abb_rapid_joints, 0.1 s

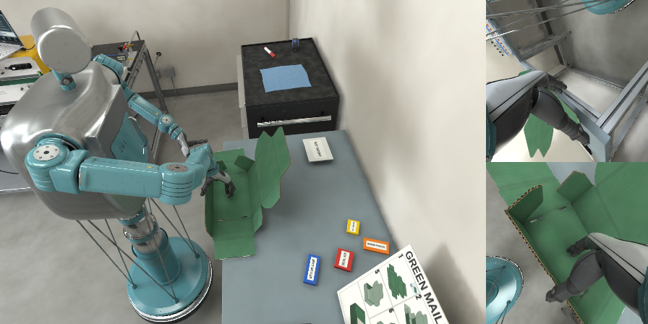R joints 78 6 -116 89 60 -62 77, 367 3 40, -38 -17 -91, 87 26 -42, 94, tips 16 -7 123, 21 103 125, 3 101 126. L joints -35 48 -14 109 -68 7 1, 298 290 8, 91 8 -41, 7 94 34, 96, tips 15 13 123, 21 -106 124, 4 -107 125. Torso joints 434. Base. Camera 542 -791 988, -5 71 -70, 100 -3 -9
T_ROB_R: MoveAbsJ [78.0,6.4,-116.2,88.6,60.1,-62.1,77.5], vmax, fine, tool0;
T_ROB_R: g_MoveTo 93.9;
T_ROB_R: Set_thumb [15.6,-6.9,123.5];
T_ROB_R: Set_index [20.7,102.6,125.2];
T_ROB_R: Set_middle [3.4,101.3,125.7];
T_ROB_L: MoveAbsJ [-35.0,47.8,-14.1,109.0,-67.8,7.4,0.9], vmax, fine, tool0;
T_ROB_L: g_MoveTo 96.0;
T_ROB_L: Set_thumb [15.2,12.6,122.9];
T_ROB_L: Set_index [21.3,-105.6,124.1];
T_ROB_L: Set_middle [3.7,-106.6,125.3];
Set_torso [434.0];
Set_base [0.0,0.0,0.0];

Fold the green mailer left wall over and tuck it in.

T_ROB_R: MoveAbsJ [77.1,6.2,-116.5,87.0,61.1,-61.4,76.0], vmax, fine, tool0;
T_ROB_R: g_MoveTo 86.2;
T_ROB_R: Set_thumb [18.1,5.5,124.6];
T_ROB_R: Set_index [21.4,105.9,123.7];
T_ROB_R: Set_middle [4.4,109.3,124.7];
T_ROB_L: MoveAbsJ [-34.9,48.2,-14.4,109.1,-67.8,7.1,1.3], vmax, fine, tool0;
T_ROB_L: Set_thumb [15.2,12.6,123.0];
T_ROB_L: Set_index [20.8,-106.2,123.9];
Set_base [-0.1,0.1,0.0];
